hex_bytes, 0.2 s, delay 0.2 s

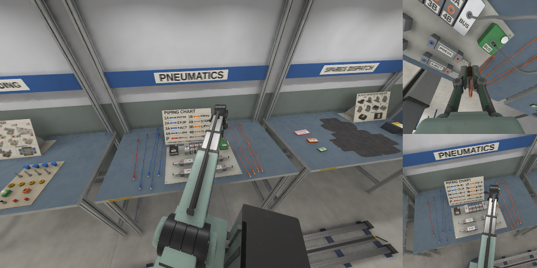R 149 669 749, 11 99 -8, 65 -1 76, 10. Base. Camera 852, 0 65 76, 100 0 0

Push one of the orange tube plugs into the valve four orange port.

A5A7F985F79C61B763FFF800800800
